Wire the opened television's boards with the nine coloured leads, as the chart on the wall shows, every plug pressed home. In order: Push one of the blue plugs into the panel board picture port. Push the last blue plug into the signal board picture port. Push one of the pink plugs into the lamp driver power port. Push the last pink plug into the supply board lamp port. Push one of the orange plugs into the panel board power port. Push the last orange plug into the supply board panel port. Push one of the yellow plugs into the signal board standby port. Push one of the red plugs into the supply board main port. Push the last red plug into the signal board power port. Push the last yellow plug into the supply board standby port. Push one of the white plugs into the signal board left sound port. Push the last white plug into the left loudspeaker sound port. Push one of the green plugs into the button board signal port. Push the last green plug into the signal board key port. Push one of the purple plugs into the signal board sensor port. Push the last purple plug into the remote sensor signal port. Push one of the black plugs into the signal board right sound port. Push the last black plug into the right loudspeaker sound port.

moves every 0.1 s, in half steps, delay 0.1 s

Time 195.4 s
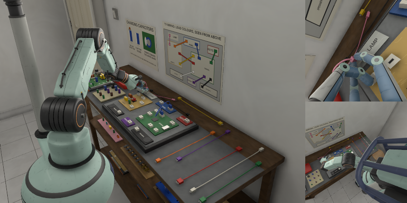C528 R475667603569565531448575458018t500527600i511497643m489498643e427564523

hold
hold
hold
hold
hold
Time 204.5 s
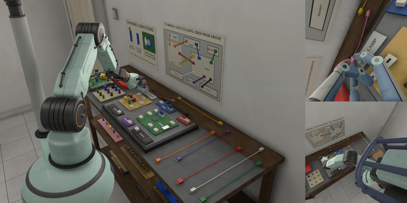C528 R475664601565567537442575468018t500527599i511497643m489499642e429558519

R500502503499508508500
R500506503499504506500
R501510504
R499510506
R499508506
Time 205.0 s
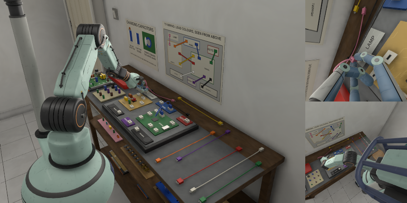C528 R474666602563570534436571470017t500527599i511497643m489499642e429560520

R501506504
R502508506
R500508503
R500510500
R500510500
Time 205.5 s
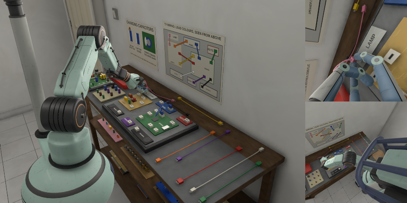C528 R474667603563570534436571470018t500527599i511497643m489498642e429562521

R500510500
hold
hold
hold
R503510500
R504514502
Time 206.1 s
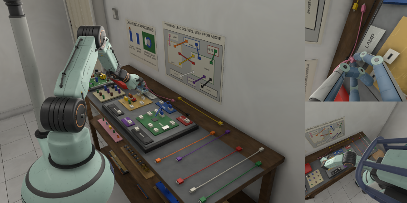C528 R474668603563570534437571470018t500527599i511495642m489497641e429562521

R504516502
R504516502
hold
hold
hold
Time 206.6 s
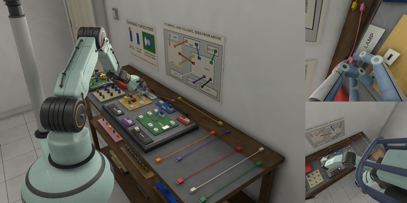C528 R474669603563570534437571470019t500527599i511494642m489496641e429563522

hold
R503500500
R503492500
R501494502
R500496500
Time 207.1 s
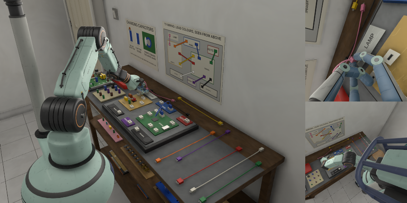C528 R474669603563570534436571470018t500527599i511496643m489498642e430562521

hold
hold
R500500500t500500501i503503499m498502499
Rt500500502i506504500m494504500
Rt500501502i506504499m494504499
Rt500501502i507504499m493503499
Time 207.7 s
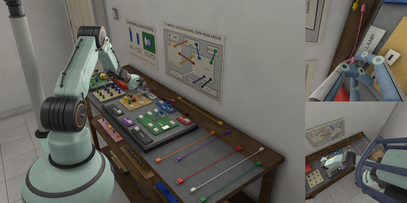C528 R475668603563570534436571470019t500528599i512498643m488500642e430562521

Ri506506501m494506501
Rt500500498i502506503m498505503
Rt500499498i498506503m503504503
Ri497504503m504502502
Rm503502502
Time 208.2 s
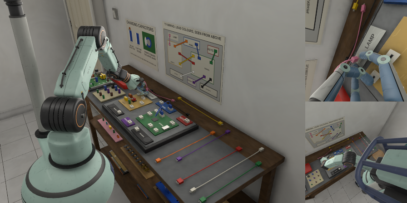C528 R474668603563570534436571470030t500528600i519507645m481508644e430562521

hold
Ri498501501
Rt500500501i497502501
R501500502t500501502i496502501
R504494502
R507488503t500501502i496500498
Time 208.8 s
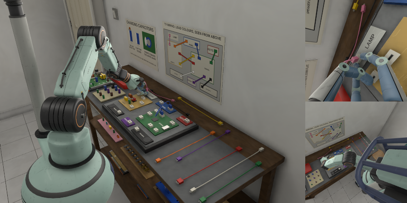C528 R475668603563570534436571470029t500528601i517511648m483510646e430562521

R505490504i496498496
Ri499497497
Ri501497498
Ri502498500
Ri494495501m506496501
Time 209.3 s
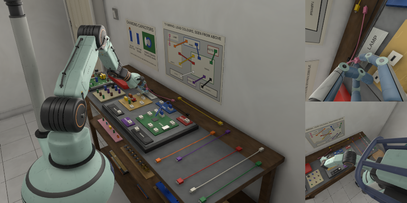C528 R475666603563570534436571470028t500529603i515508645m483510646e430561521

Ri486493492m514492493
Ri486493493
Ri486494492m514492492
Ri485496492m514494492
Rm515495492
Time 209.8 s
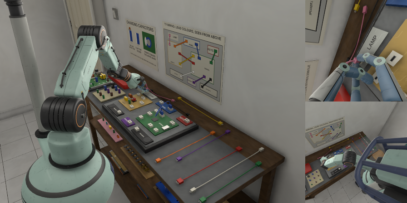C528 R475667603563570534436571470020t500529603i511504644m488505645e430561521

Rt500499498i484497491
Rt500499497
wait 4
R499496498
hold
hold
hold
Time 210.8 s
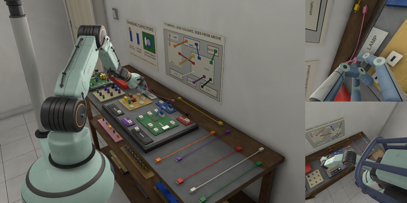C528 R475667603563570534436571470019t500528600i511504644m488506645e430561521

hold
R500502500
R500506500
R500512500
R500516500
R500514500
R501512502
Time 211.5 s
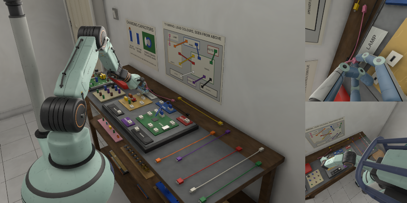C528 R475668603563570534437571470018t500528600i511501642m488502644e430562521

hold
hold
hold
hold
R503498500
R501488502
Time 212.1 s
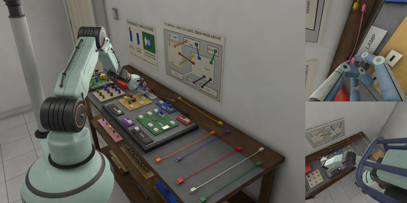C528 R475668603563570534437571470018t500528600i511499642m489501643e430563521

R501488502
hold
hold
hold
Rt500501502i506504499m494504499
hold
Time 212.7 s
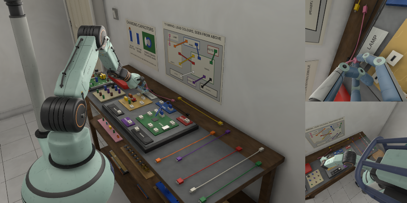C528 R475667603563570534436571470019t500528600i511504644m489505645e430562521

Rt500500499i507503499m493503499
Rt500499498i507504499m492503500
Ri503503502m498502502
Ri500502503m501501502
Ri496500502m503500502
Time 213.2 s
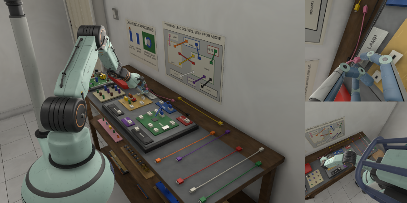C528 R475666604563570534436571470032t500528599i520509643m480510645e430561521

Rt500500501i497500502
hold
Rt500501502m501500501
Rt500501502i500500501
Rt500501502
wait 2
R500502500
hold
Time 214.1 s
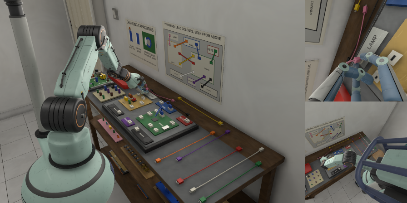C528 R475666603563570534436571470029t500529602i517510647m483510647e430561521

R501502502
hold
hold
Ri499500500
R502494499499498498500i499501500
R502486499499492496500i498501500
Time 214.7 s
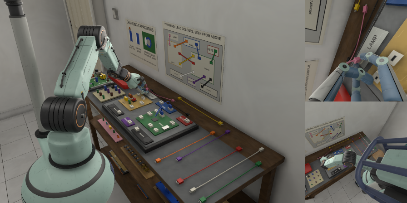C528 R475667604563570534436571470029t500529602i517509647m483510647e430562521

R502480499501488494500i499500500
R500476497501488492500i500499500
R499480498500492493500
Ri501500500
hold
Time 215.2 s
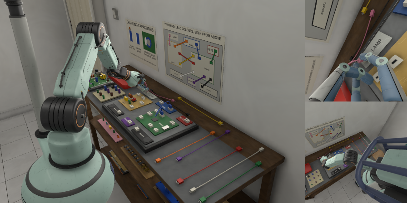C528 R475662603563567539443575465028t500529602i516509647m483510647e430558519

hold
Ri490494495m509495496
Ri489494494m511494494
Ri489494494m511494494
Ri491495495m510494494
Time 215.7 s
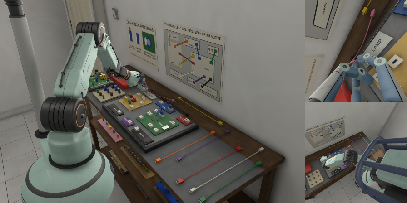C528 R475662603564567539443575465016t500529602i508505642m491505643e430558519

Ri492495496m509495495
Ri492495496m509495495
Rt500499498i491496495m509496495
Ri490497495m510497495
Rm510497495
